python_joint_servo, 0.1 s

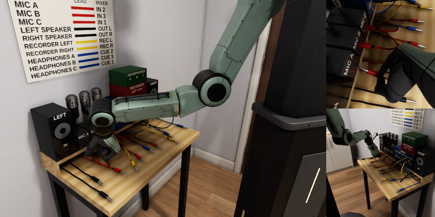R joints -83 17 68 -23 -80 160, 250 541 46, 16 61 -77, 45 -74 -50, 0, tips 22 45 128, 25 65 130, 8 54 76, -14 51 67. Torso joints 789. Base. Camera -464 469 539, 88 -25 -39, -27 -96 2
arm.servo_j([-1.446, 0.292, 1.186, -0.407, -1.391, 2.787])
arm.gripper.move(0.000)
arm.move_thumb(0.022, 0.045, 0.128)
arm.move_index(0.025, 0.065, 0.130)
arm.move_middle(0.008, 0.054, 0.076)
arm.move_ring(-0.014, 0.051, 0.067)
torso.move(0.789)
base.move(0.000, 0.000, 0.000)

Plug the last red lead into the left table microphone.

arm.servo_j([-1.435, 0.304, 1.166, -0.407, -1.378, 2.781])
arm.move_thumb(0.023, 0.054, 0.124)
arm.move_index(0.027, 0.056, 0.126)
arm.move_middle(0.008, 0.053, 0.076)
